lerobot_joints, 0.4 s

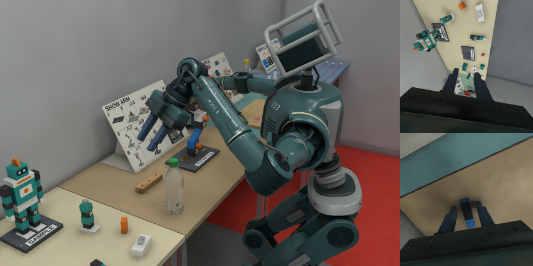R joints 79 49 -92 34 -85 78 104, 542 -546 16, 0 0 -100, -88 48 0, 44. L joints 126 75 -84 104 81 -106 78, 435 444 405, 52 25 -82, -74 61 -28, 36. Torso joints 275. Base. Camera 131 1344 861, 17 -89 -42, -98 -19 0
{"right_j1.pos": 78.7, "right_j2.pos": 48.9, "right_j3.pos": -92.4, "right_j4.pos": 34.0, "right_j5.pos": -85.1, "right_j6.pos": 77.7, "right_j7.pos": 103.6, "right_grip.pos": 40, "left_j1.pos": 126.5, "left_j2.pos": 74.9, "left_j3.pos": -84.1, "left_j4.pos": 104.5, "left_j5.pos": 80.6, "left_j6.pos": -106.3, "left_j7.pos": 78.3, "left_grip.pos": 33, "t1.pos": 274.9, "forward.pos": 0.0, "left.pos": 0.0, "turn_left.pos": 0.0}

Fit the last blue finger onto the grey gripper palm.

{"right_j1.pos": 78.5, "right_j2.pos": 48.6, "right_j3.pos": -92.3, "right_j4.pos": 33.3, "right_j5.pos": -84.8, "right_j6.pos": 77.6, "right_j7.pos": 103.2, "right_grip.pos": 40, "left_j1.pos": 126.5, "left_j2.pos": 74.9, "left_j3.pos": -84.1, "left_j4.pos": 104.5, "left_j5.pos": 80.6, "left_j6.pos": -106.3, "left_j7.pos": 78.3, "left_grip.pos": 33, "t1.pos": 274.9, "forward.pos": -0.2, "left.pos": -0.2, "turn_left.pos": 0.0}
